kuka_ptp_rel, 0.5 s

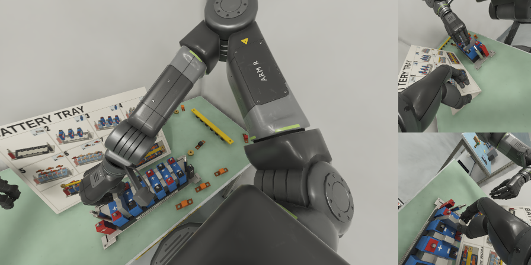R joints 125 22 -122 131 63 -28 42, 324 32 124, 18 -1 -98, 15 99 2, 7, tips 17 33 125, 22 54 126, 6 55 125, -10 43 56, -22 42 51. L joints 74 50 -55 87 112 -96 -66, 459 238 154, 0 0 -100, 26 97 0, 23, tips 15 -28 124, 24 -66 125, 6 -65 125, -10 -40 66, -21 -39 59. Torso joints 263. Base. Head -42 45. Camera 85 -53 531, 48 -47 -74, -67 -74 5

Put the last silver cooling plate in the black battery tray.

R: PTP_REL {A1 -1.53, A2 0.04, A3 0.55, A4 0.25, A5 -3.74, A6 -2.20, A7 1.39}
R: GRIP(0.0)
R: SET_thumb({thumb_x -1.3, thumb_y -0.5, thumb_z 0.1})
L: GRIP(22.3)
